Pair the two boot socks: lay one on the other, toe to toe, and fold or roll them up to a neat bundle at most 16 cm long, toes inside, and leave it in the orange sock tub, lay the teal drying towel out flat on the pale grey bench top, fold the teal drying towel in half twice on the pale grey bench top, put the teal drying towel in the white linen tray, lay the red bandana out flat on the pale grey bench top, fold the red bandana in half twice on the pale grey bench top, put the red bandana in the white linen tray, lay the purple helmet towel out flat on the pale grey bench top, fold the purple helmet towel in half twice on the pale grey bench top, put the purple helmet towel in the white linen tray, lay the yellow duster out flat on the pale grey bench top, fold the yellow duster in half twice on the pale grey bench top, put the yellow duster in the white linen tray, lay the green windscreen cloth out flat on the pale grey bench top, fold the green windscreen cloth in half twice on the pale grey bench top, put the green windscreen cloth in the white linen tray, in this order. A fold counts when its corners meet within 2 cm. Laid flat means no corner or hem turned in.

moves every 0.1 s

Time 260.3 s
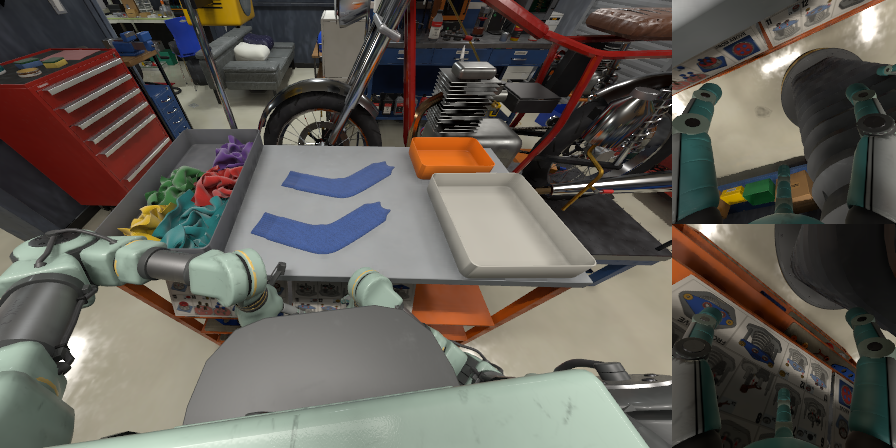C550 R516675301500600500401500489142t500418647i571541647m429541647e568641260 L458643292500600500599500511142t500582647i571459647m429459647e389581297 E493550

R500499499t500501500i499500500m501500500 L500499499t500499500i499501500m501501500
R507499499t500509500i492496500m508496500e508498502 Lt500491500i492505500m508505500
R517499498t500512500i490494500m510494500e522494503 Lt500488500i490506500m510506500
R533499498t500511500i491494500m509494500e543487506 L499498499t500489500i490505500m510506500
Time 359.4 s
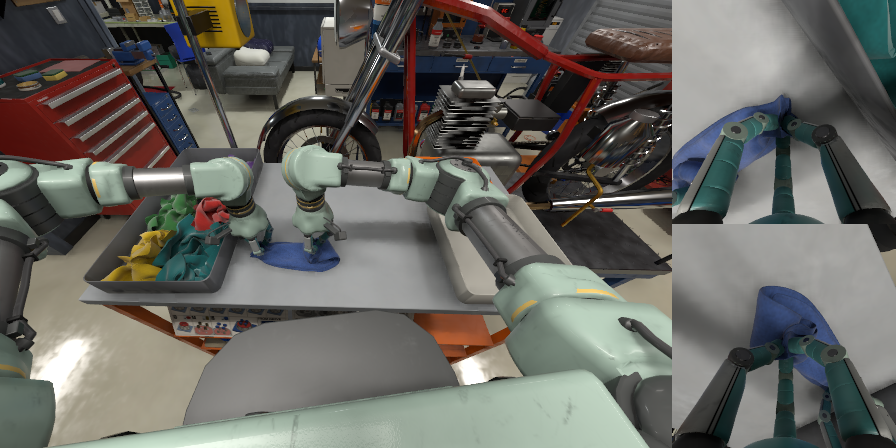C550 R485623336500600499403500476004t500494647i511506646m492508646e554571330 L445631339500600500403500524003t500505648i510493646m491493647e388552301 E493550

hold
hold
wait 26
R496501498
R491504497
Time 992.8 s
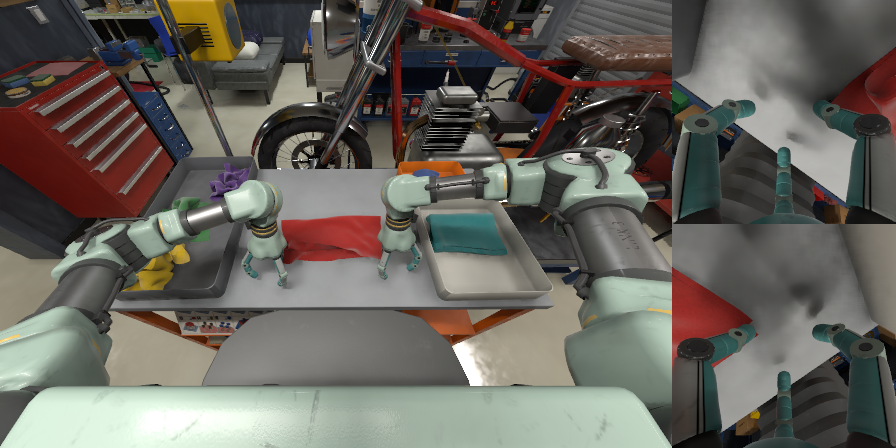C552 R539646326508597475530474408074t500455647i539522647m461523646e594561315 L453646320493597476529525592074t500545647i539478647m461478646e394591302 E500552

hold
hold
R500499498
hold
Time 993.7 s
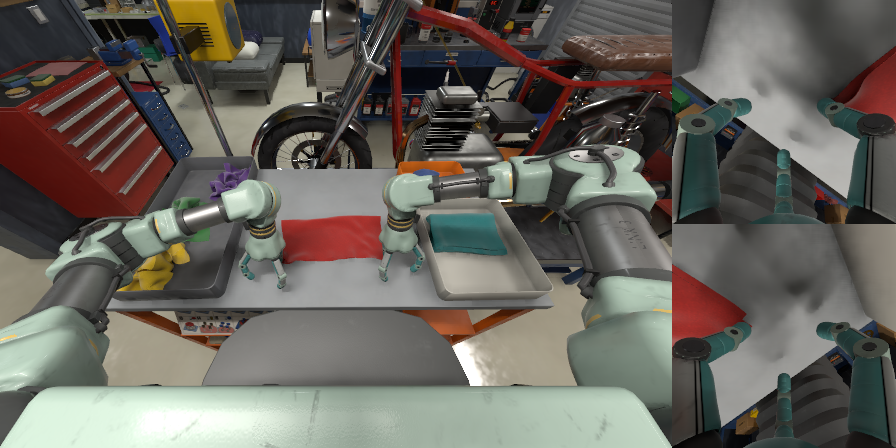C552 R539643324508597475530474408089t500447647i546526647m455526647e595559314 L452644318493597475529526592090t500553647i545474647m455474647e393590302 E500552

R498480497504511500500 L502479497504488501500
R496485501506516500500 L504484501505482501500
R494489504506518499500m498501500 L505488505506479501500t500501500m498499500
R492492510506519499500 L507492510506478501500e501498503
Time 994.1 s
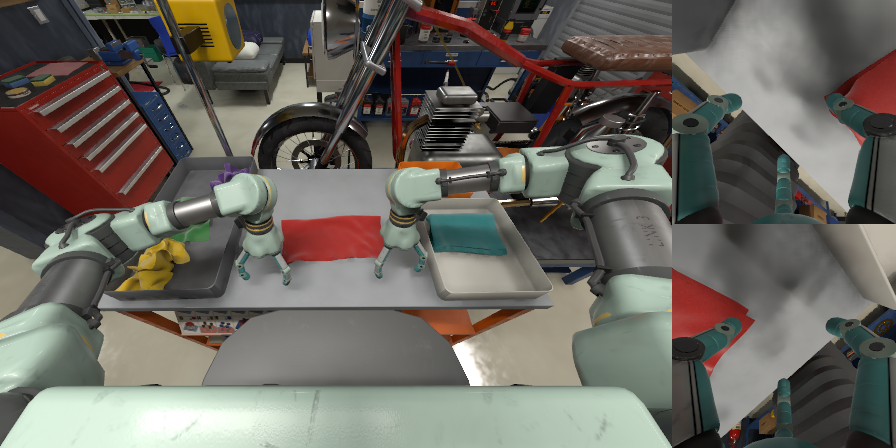C552 R538639325505598480514480403105t500440647i552530647m448530647e596555314 L454639319496598480511520597105t500561647i552470647m448470646e391585303 E500552

R490493513506520499500 L508493514507478501500
R488494518507520500500 L511494518507478501500
R486494522507520500500 L513494522507478501500
R484495526507520500500 L515495527507477501500
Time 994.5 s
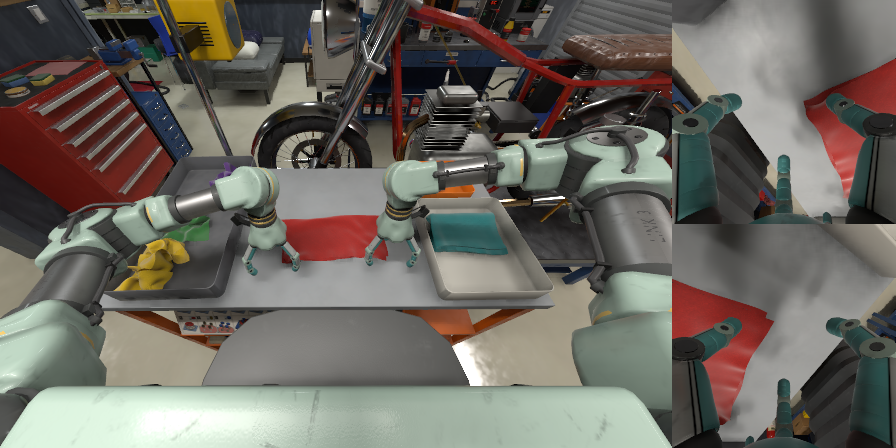C552 R534637331502599486491487401105t500439647i552530647m448530647e595552315 L457637326499599487486513598105t500560647i552470647m447469647e393583305 E500552

R482496530507520500500 L517496531507477501500
R480497534507519500500 L519497537507478501500
R479497539507519499500 L521497542507479501500
R478497542507518499500 L521497545507480501500e531502517
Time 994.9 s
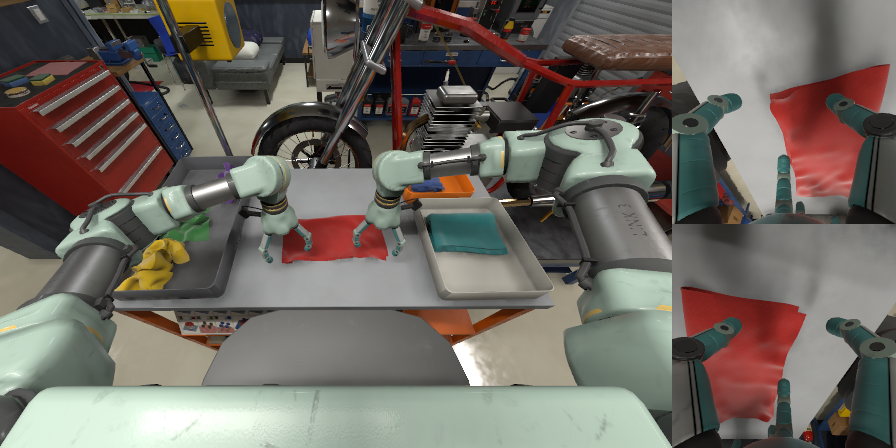C552 R528636341500600493473493404105t500439647i552530647m448530647e588551318 L463636336500600493464506593105t500560647i552470647m447469647e399582309 E500552

R477497542506517500500 L521497543507481501500
R480498536505513500500 L518498535505485500500
R484499526504510500500 L513498527504489500500
R491499515 L508498515
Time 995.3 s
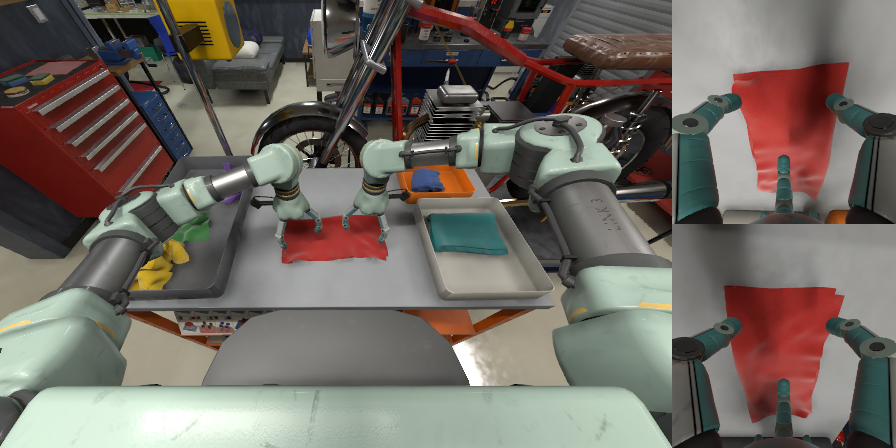C552 R522636354500600498457498410105t500439647i552530647m448530647e579551321 L469636349500600499448501585105t500560647i552470647m447469647e408582313 E500552

L503498507502497500500
hold
hold
hold
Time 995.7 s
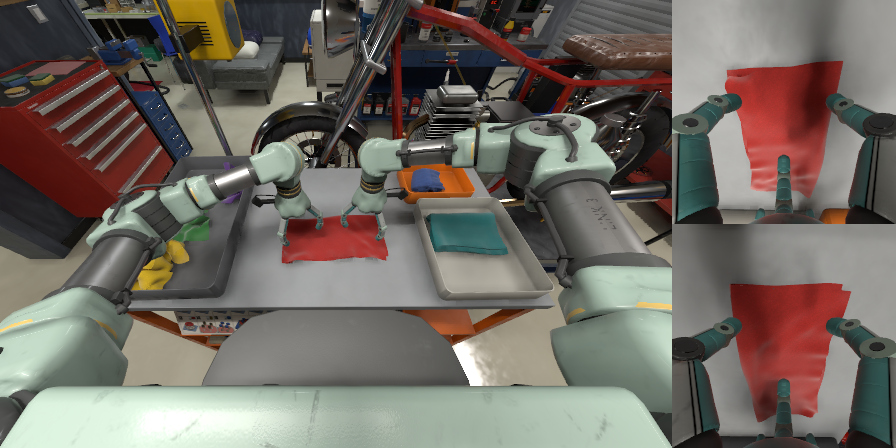C552 R521636356500600499455499411105t500439647i552530647m448530647e577552322 L470636352500600500445500584105t500560647i552470647m447469647e409582314 E500552

R500509498e496506501 L500510498e502501500
R500519498 L500520498e505517495
R500529498 L500529498
R500530499 L500530498
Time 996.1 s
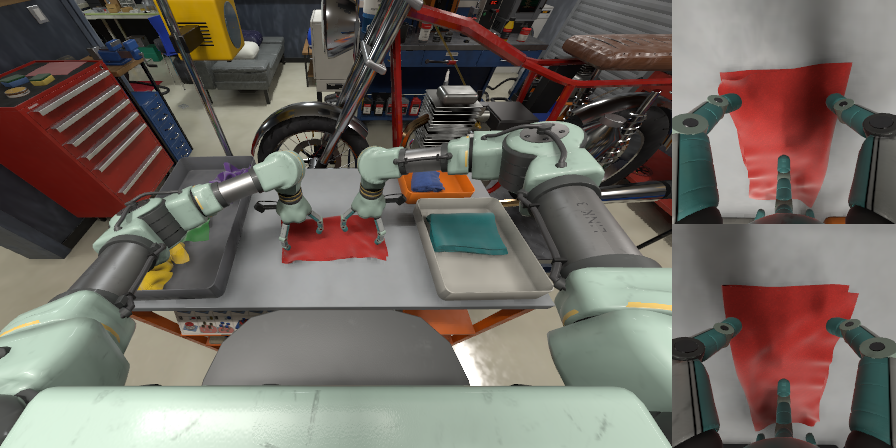C552 R521642356500600499455499411105t500439647i552530647m448530647e577555322 L470642351500600500445500584105t500560647i552470647m447469647e410586313 E500552

R500522499 L500521499
L500510499
hold
hold
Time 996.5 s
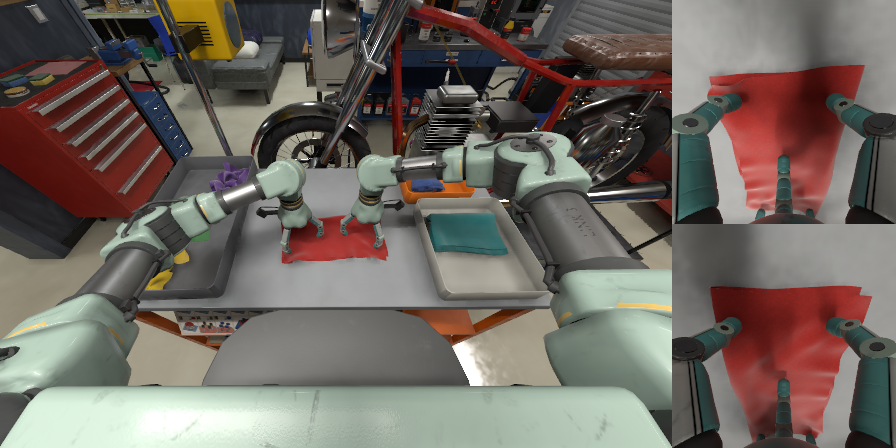C552 R520646356500600499455499411105t500439647i552530647m448530647e576559322 L470647351500600500445500584105t500560647i552470647m447469647e411590311 E500552

hold
hold
R501502499 L500502499
R501505499 L500505499
R501508499 L500508499
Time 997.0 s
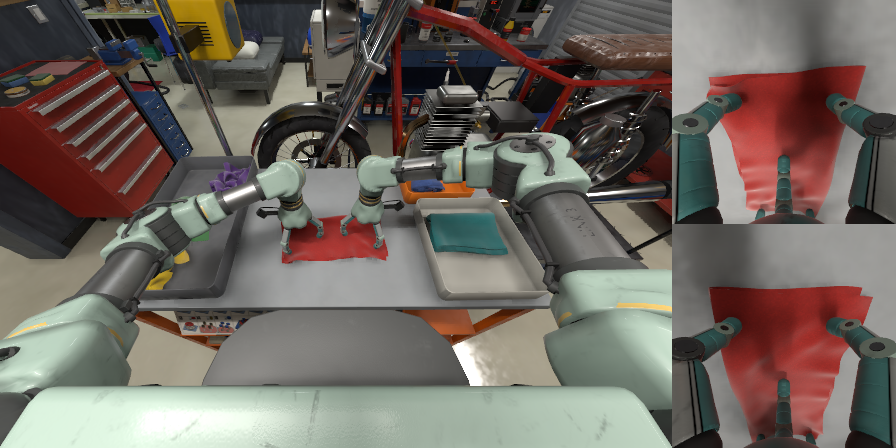C552 R521647356500600499455499411105t500439647i552530647m448530647e576559322 L470647351500600500445500584105t500560647i552470647m447469647e411590311 E500552

R500509499 L501508499
hold
hold
L500501499
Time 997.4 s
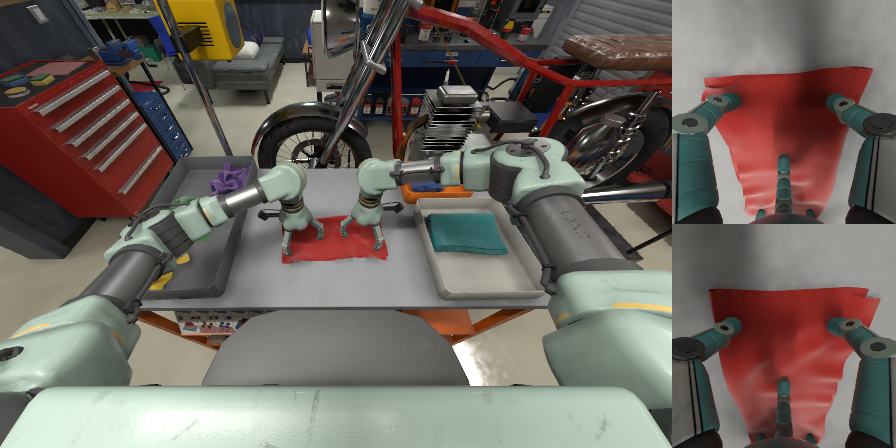C552 R521649356500600499455499411105t500439647i553531647m448530647e575561322 L470649352500600500446500584106t500560647i553470647m447469647e411592311 E500552

hold
R500502499
Li499500500
Ri499499500m500501500
hold
R500502496501502500500 L500500501501502500500
R501502493501506500500 L499500505501505500500
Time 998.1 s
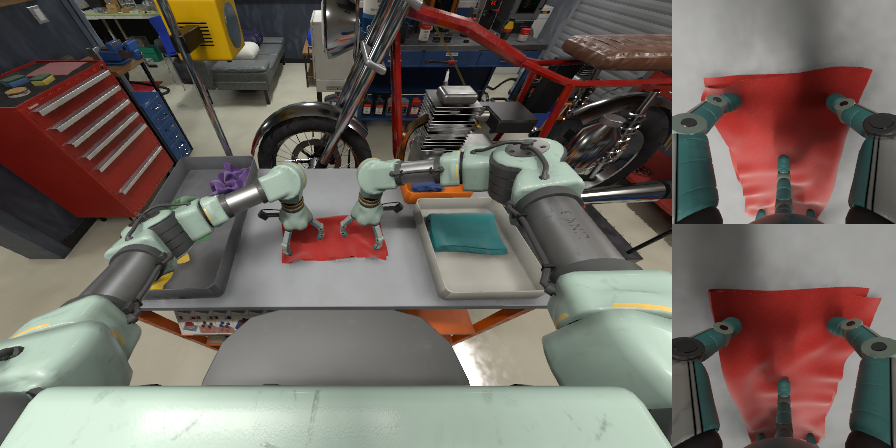C552 R520649356500600499455499411106t500439647i553530646m448530646e575561322 L470649352500600500446500584106t500560647i553469646m448469647e412592311 E500552

R501501489500511500500 L500500509500510500500m500501500
R500501484500515500500 L500500513500515500500i498501501
R499501481500518500500 L500501515501518500500
R498501479500520499500i499501501 L501501516501520500500i498502501
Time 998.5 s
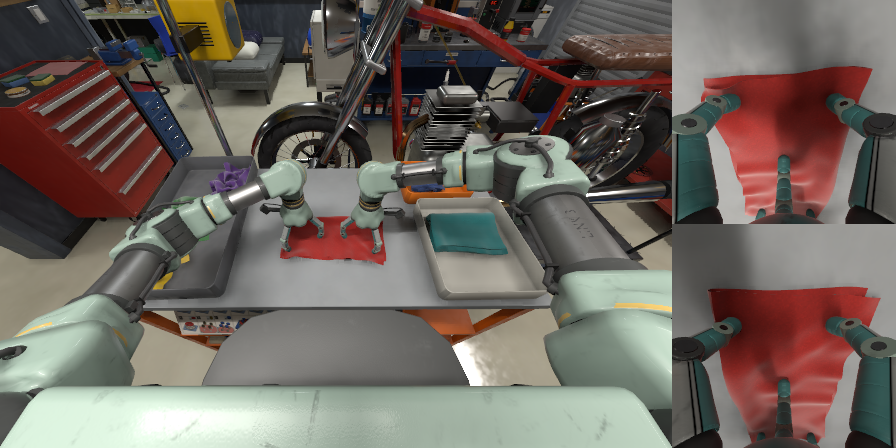C552 R520649352500600499443499418105t500439647i553529646m448530646e577560322 L470649355501600499458501591106t500560647i553468646m448470646e414592312 E500552

R498501479500521499500 L502501516501521500500
R496501479500521500500i499502501 L503501516501521500500
R495501479500521500500 L504501516501521500500i498503501
R494501479500521500500 L505501515501520500500
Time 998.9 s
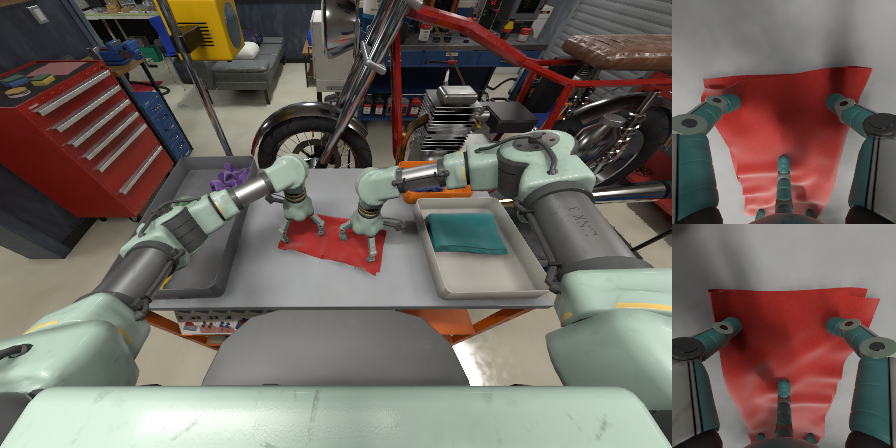C552 R519649346500600499426499433105t500439647i552530647m447531646e577558322 L471650361500600499480501598106t500560647i553468647m448470646e418592314 E500552

R493502479501521500500 L507501515501520500500i498504500
R493502478501520500500m500500501 L508501513501521500500
R492502478501520500500e490495503 L509501512501521499500
R491502479500520500500 L510501511501521499500
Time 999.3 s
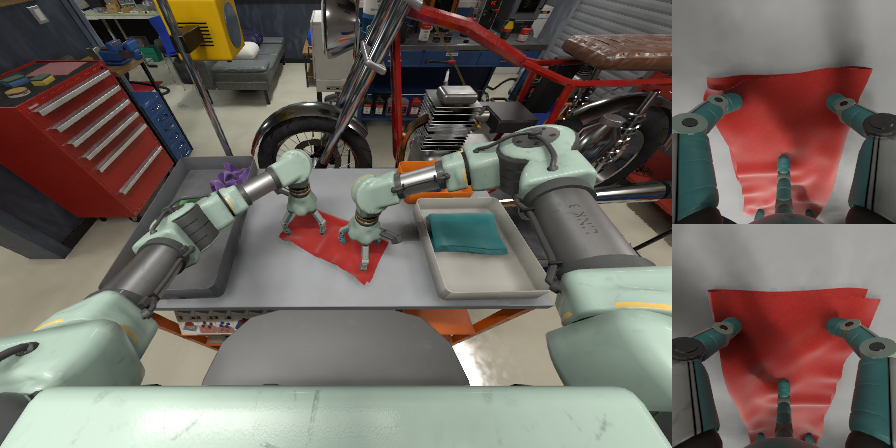C552 R517649341499600500414499449106t500439647i552530647m447531647e576556323 L473650365500600499499501600105t500560647i552471646m448470646e424591315 E500552

R490502479500521499500 L511501510501520499500
R489502479500521499500i500501500 L512501509501520500500m500500501
R488502480500521499500m502500500 L512501507501521500500i498502501
R487502480500521499500 L513501505501521500500
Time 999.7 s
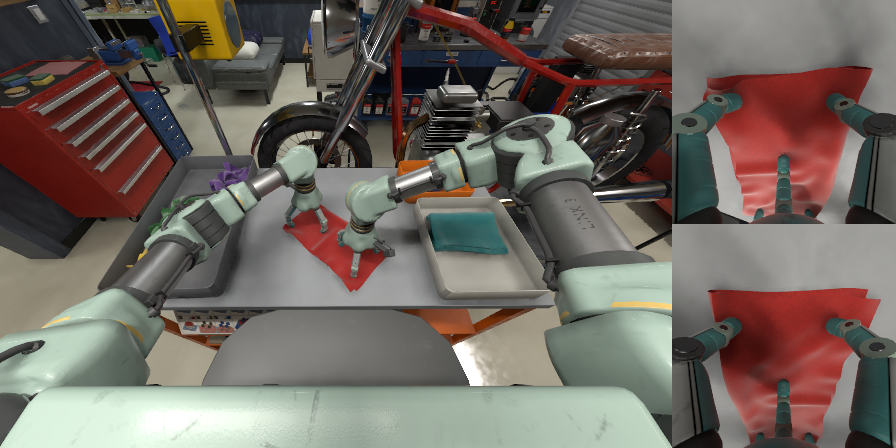C552 R514649334499600500404499473106t500439647i552530647m446530647e572553324 L477649369500600500525500597105t500560647i552471646m448469647e429590317 E500552

R487502479500521499500m503500500 L514501503501521500500
R487502479500521499500 L515501502501521499500i499501501m499501500
R486502479500520499500 L515501501501520499500
R485502479500520500500 L516501500500520499500i499500501
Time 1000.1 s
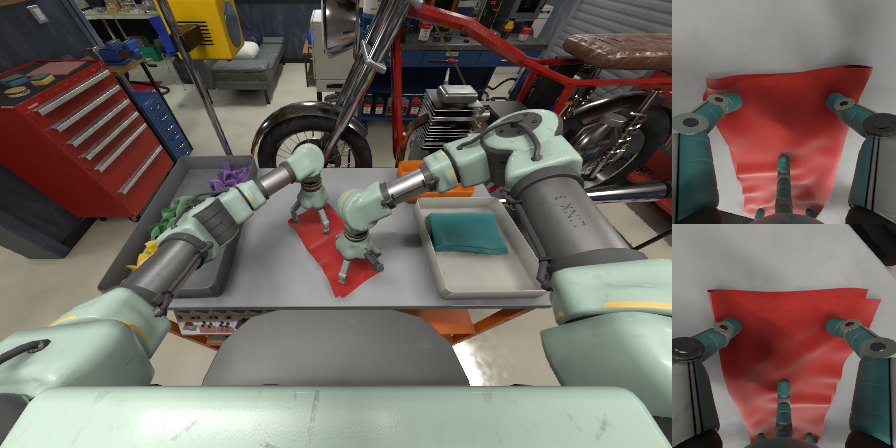C552 R509649328499600500400499496105t500439647i552530647m447530647e568551325 L481649370500600500547500588105t500561647i553470647m448470647e434590318 E500552

R484502479500520499500m503500500 L517501498500520500500
R485502480500521499500i501501500 L517501496500521500500i498501500
R484502480500521499500 L518501493501521499500
R483502481500521499500 L518501492500521499500
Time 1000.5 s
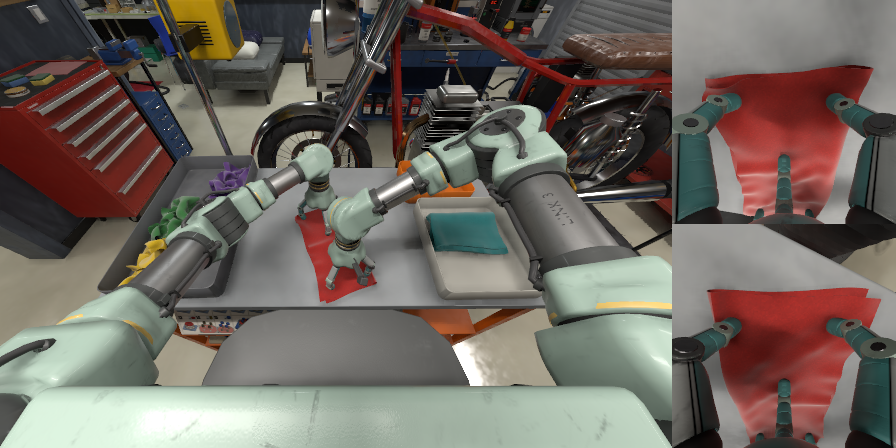C552 R505649323499600500401499516105t500439647i552531646m448530646e562551325 L486649370499600499563501578105t500560647i553469647m448470647e439590318 E500552

R482502481500521499500 L520501489500521499500i498502500
R482502481500521499500m501500500 L521501487500521499500
R485502479500519500500 L518501483500518499500
R488502475500515500500 L513502479500515499500
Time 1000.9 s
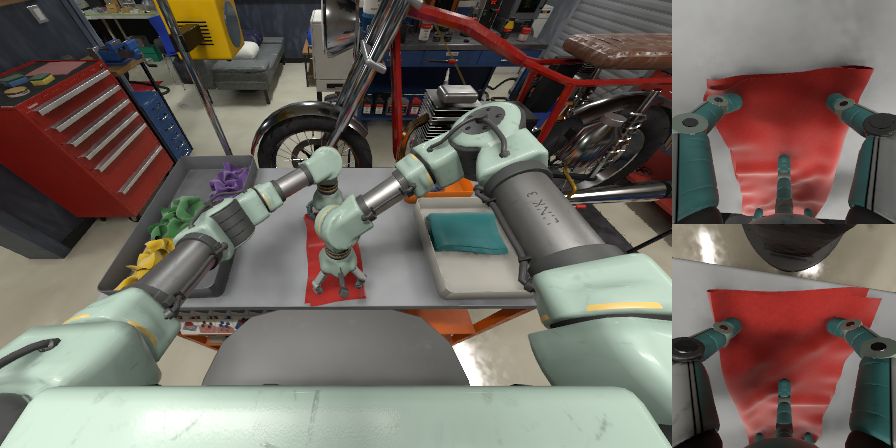C552 R499649317499600500407499538105t500439647i552531646m448530646e555550326 L492649367500600500579500561104t500560647i552470647m448470647e442591318 E500552

R492502474500511499500 L508502477500511500500
R495502476500507499500i501500500 L504501478500507500500
R498502483 L502501483i498500501m499499500
Ri501499501m501499501 L501501490i499500500
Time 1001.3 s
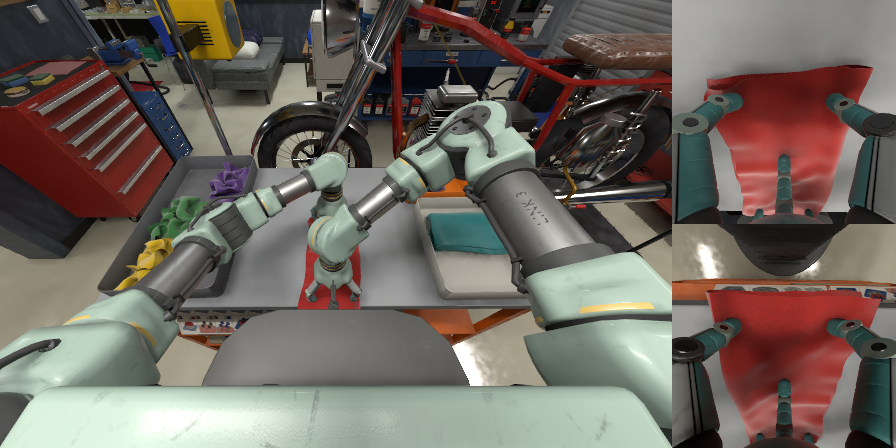C552 R496649309499600500413499549105t500439647i552531646m448531646e551550326 L495649360500600500586500551104t500560647i552471647m448470647e440592317 E500552

R501502495 L501501495500501499500i499499500
Ri501499501m501499501
hold
hold
R501502495 L499501496m498500500
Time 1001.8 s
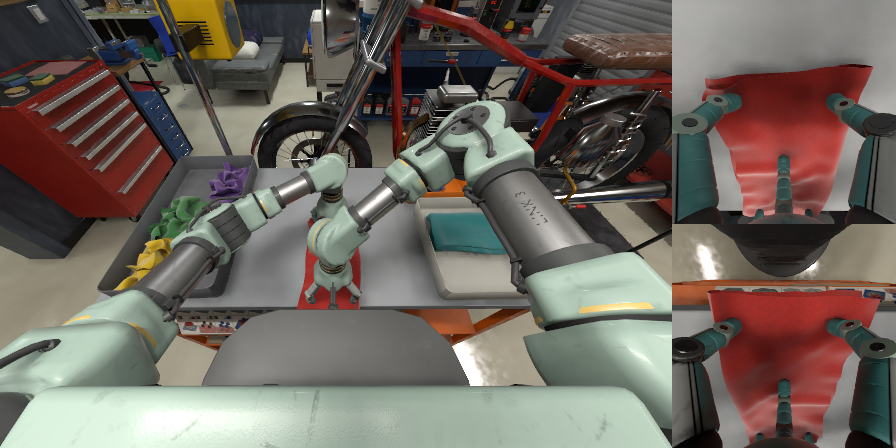C552 R496649309499600501413499550106t500440647i552531647m447531647e550550326 L495649359500600500587500550105t500561647i552470646m448470647e439593317 E500552

R501502493i501498500m501498500 L500501493
R501502492 L500501491
R501503491 L500501490
Ri501499500 Li499499501
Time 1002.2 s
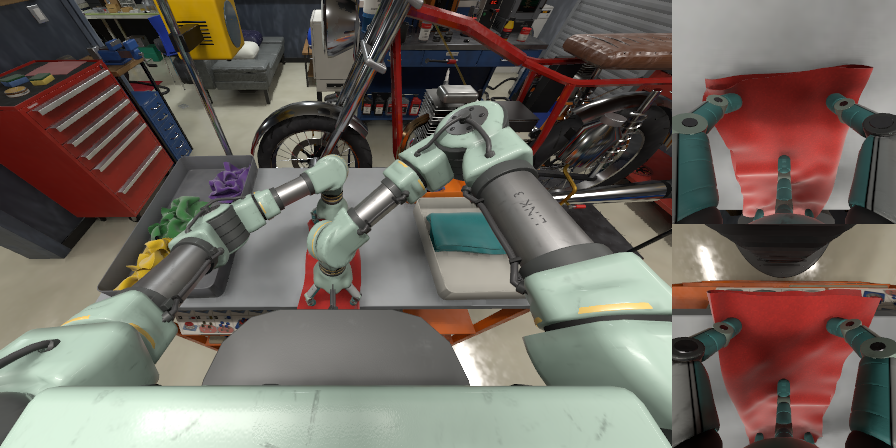C552 R496649307499600501413499550105t500439647i552530647m447530647e550550326 L495649358500600500587500550105t500560647i552470646m447470647e438593316 E500552

hold
Lm500499500
Rm502499500
Li498500500
hold
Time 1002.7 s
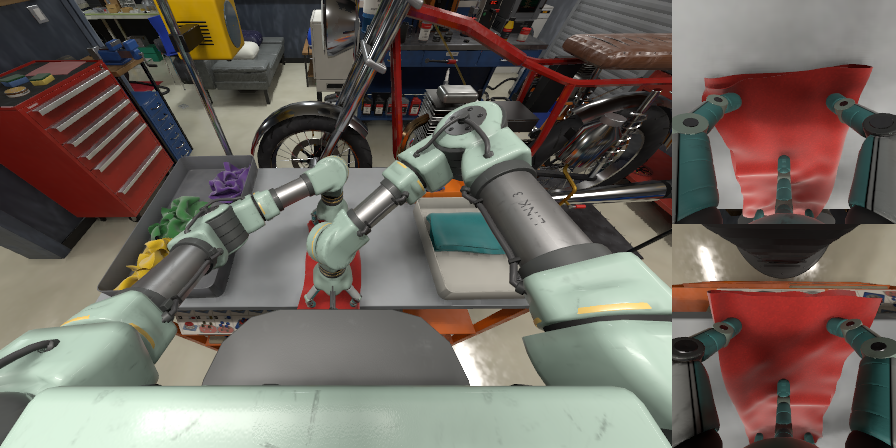C552 R496649306499600501413499550105t500440647i553530646m448530646e549550326 L495649357500600500587500550106t500560647i553470647m447469647e438593316 E500552

R501496498t500508500i493495500m508496500 L499496498t500492500i493503500m507504500
R501486497t500512500i489493500m511494500 L499486498t500488500i490506500m511506500
R501477498500500500500i489494500m511494500 L499477498499497499500i490506500
R501471498500499502500t500507500i495498500m505498500 L499470499499493498500t500494500i491505500m509505500
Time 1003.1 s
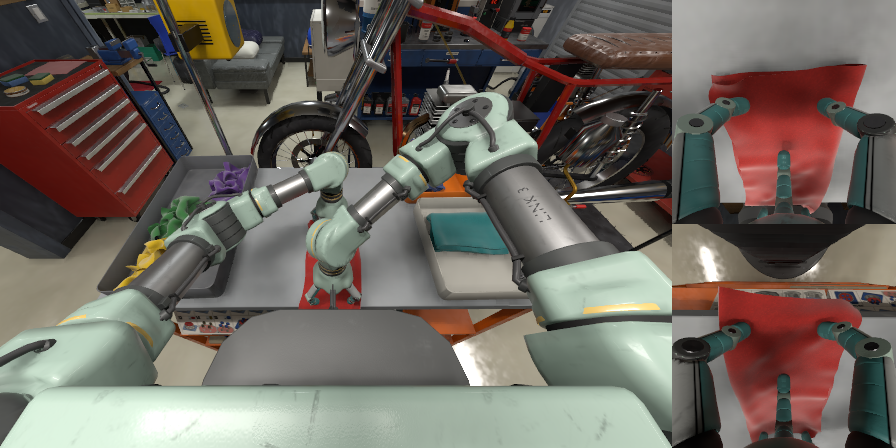C552 R496644306499600500413499549082t500451647i543525646m458524646e549547325 L495645356501600500586500551084t500549647i544475647m456475647e437592317 E500552

R502474498501499503500i495498500m504498500 L498472498498487497500t500497500i496502500m504503500
R503481499501498504500t500503500 L496478496498482496500t500497500i496502500m504502500
R504488498501498505500t500503500i494496500m506496500 L493483495497479495500t500500499i499501500m501501500
R506492498501498505500t500513498i483490497m517490497 L490487493497477495500t500491499i487508498m512507498
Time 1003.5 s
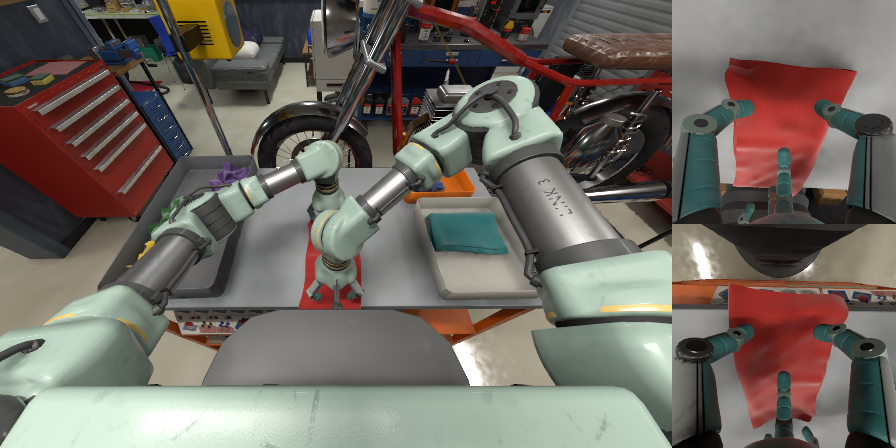C552 R497639306495600501412495548073t500455647i538522646m462522646e553542325 L494638356505600498574497567076t500547646i539477647m460477647e433587319 E500552

R507493497501498506500t500504499i495497499m505497499 L487488491497477494500t500498500i499501500m501501500
R509494497501498506500t500498500i504502500m496502500 L485490489497477494500t500491499i491505498m509505498e476501494
R510494496502498506500i509505502e527507498 L482491488497477494500t500503501i505497501m495497501
R511494496502498506500 L481491487496477494500
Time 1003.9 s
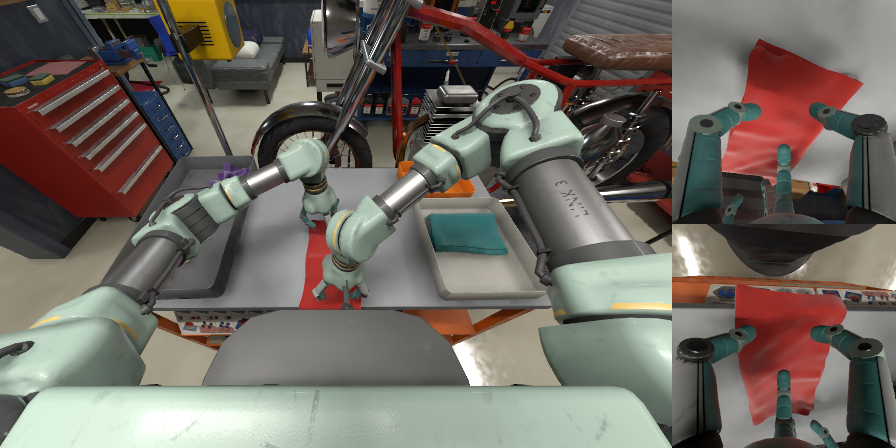C552 R499637305488599502412488546071t500456646i538522646m463521646e561543325 L489635353513599497554495584065t500542646i534480646m465480646e424587317 E500552

R512495496502498505500 L480493486496477495500
R513496496501497505500 L479493485496477495500i503498500
R513496496501497505500 L479493484497477495500
R514497496501497506500 L478494484497477495500
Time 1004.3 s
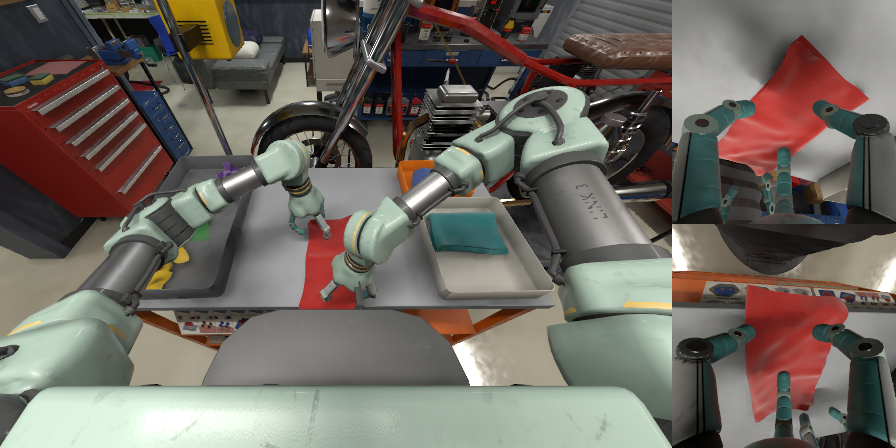C552 R503636304482598504411482543074t500455646i539522647m461522646e570544323 L483633348520598497530497595074t500545647i539478647m461478647e413587314 E500552

R514497495501498506500 L479494483497477494500
R514497495502498506500 L479495482497477494500
R514498495502498506500 L479496481496477494500
R514499495502498506500 L479496480496478495500
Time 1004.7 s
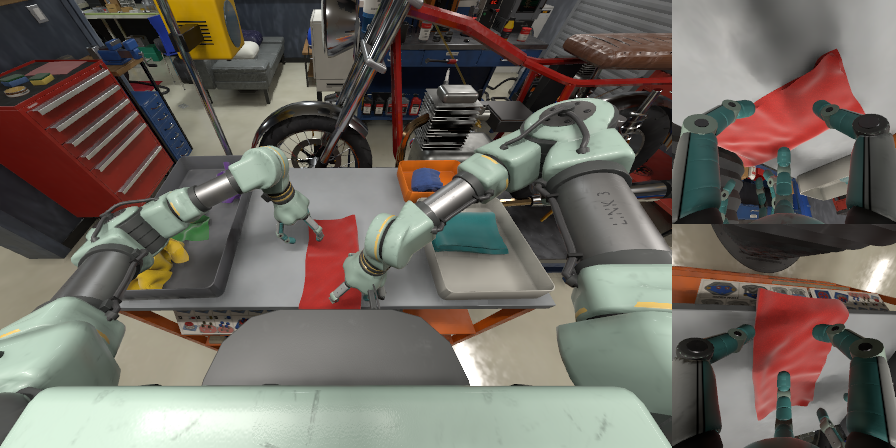C552 R508635303475597505412475540074t500455646i539522647m461522646e579547321 L476632343526596500504499600074t500545647i539477647m461478647e402587309 E500552

R514499495501498505500 L481496481496477495500
R514499495501498505500 L483497481497477495500
R513499496501498505500 L485498481497477494500
R512499496502498506500 L486499482497478494500e478506478
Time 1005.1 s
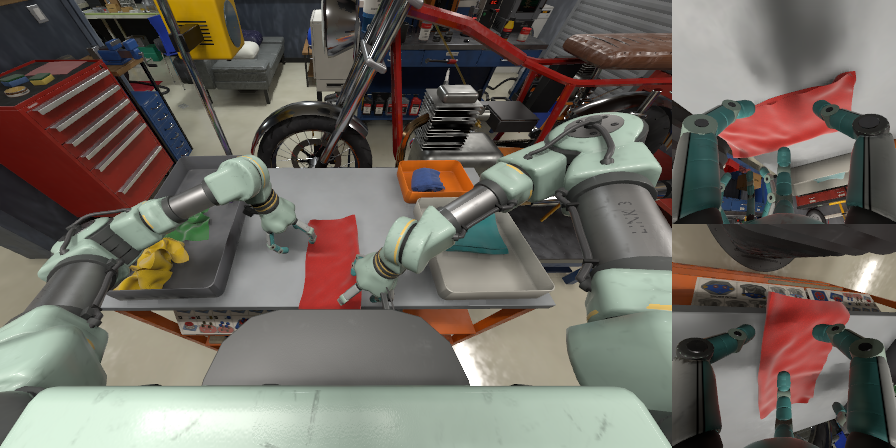C552 R512635302469595505412470538074t500455646i539522647m461522646e589549318 L470631338532595504479503598074t500545647i539477647m461478647e392587302 E500552

R512499495502498506500 L488499482495478494500e480506478
R511499495503498507500 L489500483492479493500
R511500496503498508500 L490500483490480491500
R510501496503498508500 L491502482489482490500
